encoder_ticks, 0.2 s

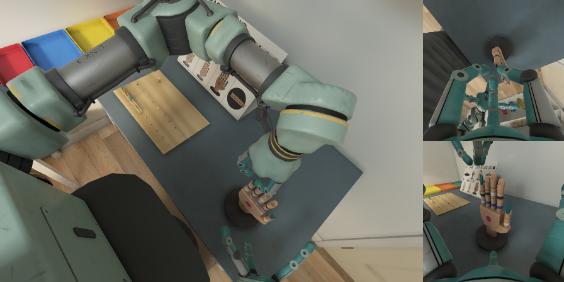R joints -26 42 -10 141 47 -12 110, 357 -147 164, 76 64 0, 56 -66 -50, 142, tips 0 -109 127, 96 55 129, -96 55 129. L joints 100 8 -85 101 -117 115 57, 414 -43 257, 0 0 -100, 100 2 0, 18, tips 0 17 147, 14 -8 147, -15 -9 147. Torso joints 356. Base. Camera 199 -54 690, 38 29 -88, 75 -65 11
1749,2522,1931,3655,2584,1906,3303,142,0,-109,127,96,55,129,-96,55,129,3191,2140,1078,3201,717,3354,2699,18,0,17,147,14,-8,147,-15,-9,147,356,0,0,2048

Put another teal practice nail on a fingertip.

1750,2520,1931,3656,2584,1903,3304,142,0,-109,127,95,55,129,-95,55,129,3199,2206,1086,3269,730,3362,2699,18,0,17,147,15,-9,147,-15,-9,147,356,0,0,2048
